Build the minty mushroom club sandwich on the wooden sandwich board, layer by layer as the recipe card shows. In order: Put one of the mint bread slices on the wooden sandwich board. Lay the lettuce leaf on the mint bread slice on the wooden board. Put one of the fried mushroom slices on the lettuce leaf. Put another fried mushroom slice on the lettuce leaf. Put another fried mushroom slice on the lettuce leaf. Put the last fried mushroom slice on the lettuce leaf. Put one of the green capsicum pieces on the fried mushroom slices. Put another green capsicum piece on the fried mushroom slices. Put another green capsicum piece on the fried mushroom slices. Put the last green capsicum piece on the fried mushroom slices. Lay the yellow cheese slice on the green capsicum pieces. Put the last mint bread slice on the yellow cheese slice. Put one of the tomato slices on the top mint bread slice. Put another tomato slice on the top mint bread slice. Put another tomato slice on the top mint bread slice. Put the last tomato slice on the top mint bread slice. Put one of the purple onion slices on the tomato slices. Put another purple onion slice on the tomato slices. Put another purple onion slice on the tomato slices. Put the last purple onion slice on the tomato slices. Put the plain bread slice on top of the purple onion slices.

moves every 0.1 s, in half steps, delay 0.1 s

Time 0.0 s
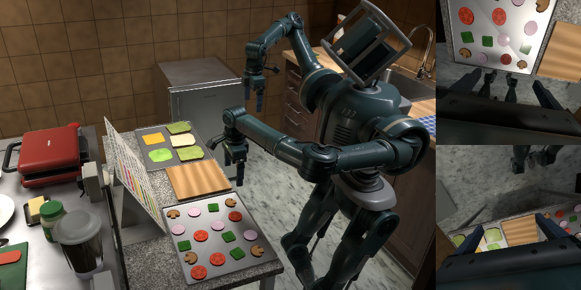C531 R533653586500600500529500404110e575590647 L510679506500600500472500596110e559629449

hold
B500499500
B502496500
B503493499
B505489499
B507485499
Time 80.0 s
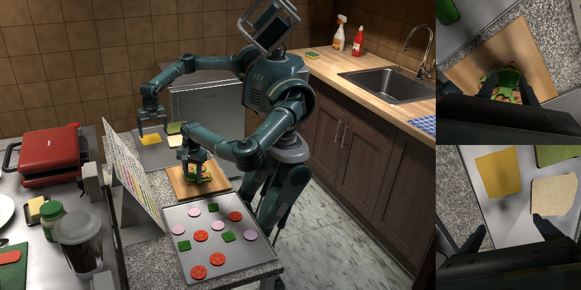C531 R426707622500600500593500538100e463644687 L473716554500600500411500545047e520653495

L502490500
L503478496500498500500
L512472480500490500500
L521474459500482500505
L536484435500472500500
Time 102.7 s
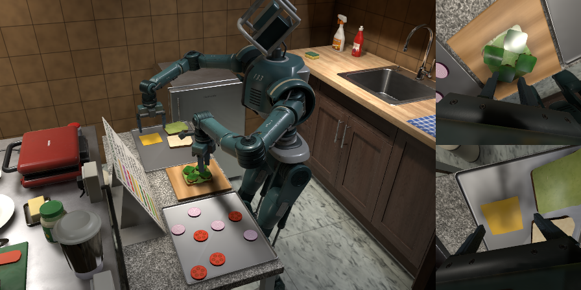C531 R420714647500600500593500538104e469646702 L484708560501600503542497591040e522648493

L445476576525474491500
L442488578527474490500
L442496576527474492500
L441500574527474494500
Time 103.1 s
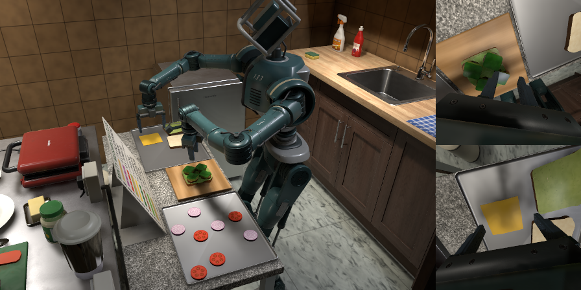C531 R420714647500600500593500538104e469646702 L472703575506598521524478595040e513650501

L441502574528474496500
L439502575528472498500
L437506575528472500500
L437508575528474500500
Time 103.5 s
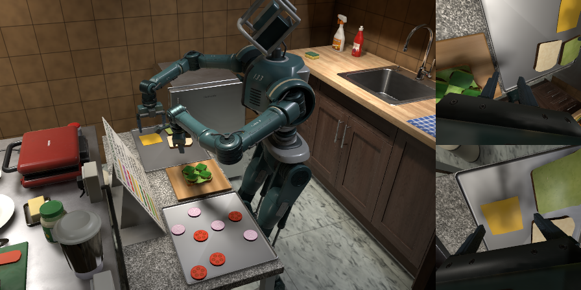C531 R420714647500600500593500538104e469646702 L460703591502591541504459591040e506655509

L437512573529474502500
L437514573529472504500e485528538
L439514573529472506500
L439512573527472507500
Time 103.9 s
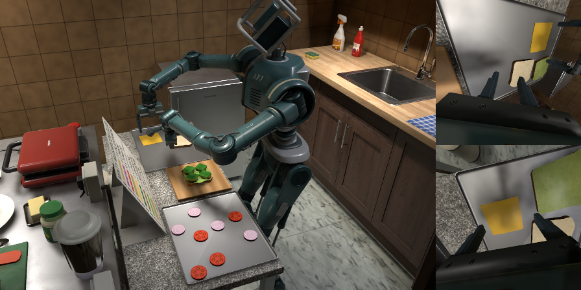C531 R420714647500600500593500538104e469646702 L446706606492581558488441580040e502661518

L439512571527472507500
L438512565525474509500
L448512551521480509500
L463510539515484506500
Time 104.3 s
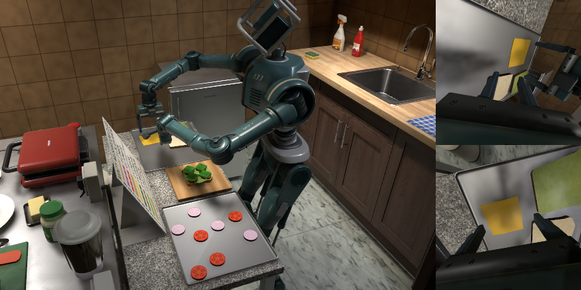C531 R420714647500600500593500538104e469646702 L434708621477568569478427565040e499668528

L481508521
L493504507
L498500500500500502500
hold
